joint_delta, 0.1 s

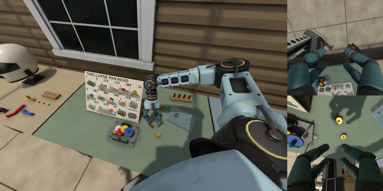R joints 88 61 -110 108 -76 78 -22, 354 -232 140, -36 15 -92, -42 -91 2, 24, tips 19 -20 131, 19 20 131, -19 20 131, -19 -20 131. L joints 95 120 -67 126 -75 113 44, 235 472 372, 0 0 -100, 82 57 0, 40, tips 19 28 131, 19 -28 131, -19 -28 131, -19 27 131. Torso joints 797. Base. Head -30 48. Camera 120 -39 676, 58 -33 -74, -50 -87 0

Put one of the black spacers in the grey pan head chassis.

R492613505462513452598501i500501501r500500500 L499499500500499500501501t500500500i500500500m500500500r500501500 B500500500
